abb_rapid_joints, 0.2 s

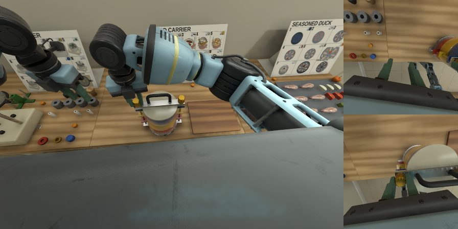R joints 98 -5 -74 85 76 -106 80, 417 102 200, 0 0 -100, 11 -99 0, 26. L joints 110 60 -82 115 93 -97 41, 437 292 233, 0 0 -100, -24 -97 0, 43. Torso joints 458. Base. Head -6 60. Camera 148 -7 557, 49 -5 -87, -10 -99 0
T_ROB_R: MoveAbsJ [97.6,-5.2,-73.8,84.7,75.5,-105.7,79.7], vmax, fine, tool0;
T_ROB_R: g_MoveTo 26.3;
T_ROB_L: MoveAbsJ [109.8,60.0,-81.6,114.8,93.4,-97.4,41.2], vmax, fine, tool0;
T_ROB_L: g_MoveTo 42.8;
Set_torso [458.1];
Set_base [0.0,0.0,0.0];
Set_head [-5.8,60.2];

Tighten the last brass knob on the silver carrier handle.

T_ROB_R: MoveAbsJ [96.3,-5.5,-72.5,84.8,74.0,-106.9,95.4], vmax, fine, tool0;
T_ROB_R: g_MoveTo 0.0;
Set_head [-5.7,60.2];
